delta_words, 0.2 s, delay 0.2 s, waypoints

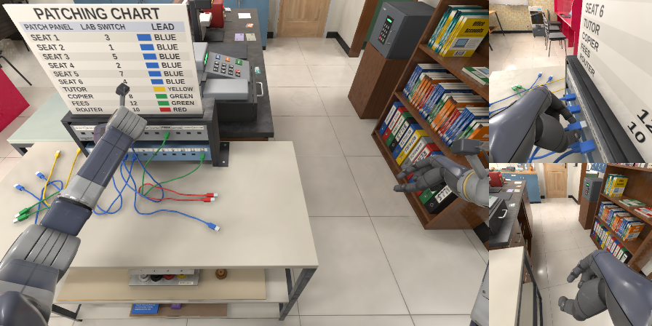R 371 436 345, -45 85 28, 53 0 85, 15, tips 15 25 124, 15 68 125, 6 43 74, -10 40 66, -22 39 59. L -396 497 575, -3 78 62, 100 -1 5, 3, tips 15 -33 125, 16 -57 126, 7 -45 62, -10 -43 56, -22 -42 50. Base. Head 0 47. Camera 1494, 0 73 68, 100 0 0

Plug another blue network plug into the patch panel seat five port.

R right 0 tipaway 0t500500500i500499500m500500500r500501500l500500500 L away 2 close 3t501486495i502514495m500500500r500501500l501501501 B500500500 E499500
